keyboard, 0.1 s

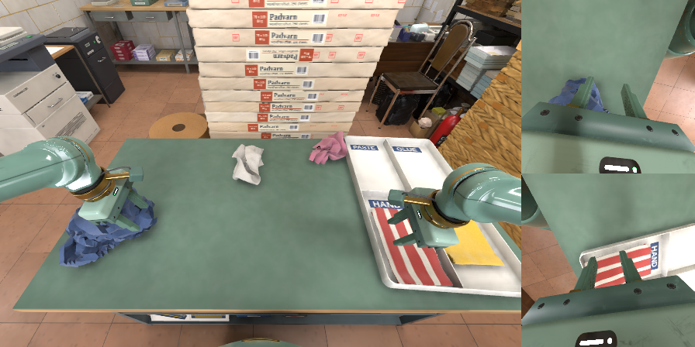R 325 467 236, -8 98 18, 5 -18 98, 40. L -302 457 273, 18 98 8, 0 8 -100, 50. Base. Head 0 48. Camera 1459, 0 74 67, 100 0 0

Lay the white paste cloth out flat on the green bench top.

-
